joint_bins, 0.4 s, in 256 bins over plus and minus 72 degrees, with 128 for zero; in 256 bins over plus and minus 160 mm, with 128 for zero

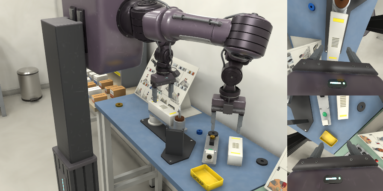R joints 97 79 -122 122 -68 -12 -89, 337 -334 206, 0 0 -100, 63 -78 0, 78. L joints 92 22 -123 108 -59 -8 -100, 378 78 168, 0 1 -100, -100 6 0, 78. Torso joints 921. Base. Camera -475 -977 772, 53 75 -40, 82 -58 -1

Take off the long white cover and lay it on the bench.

128 128 128 128 128 128 128 180 127 125 128 126 128 128 126 181 128 128 128 128
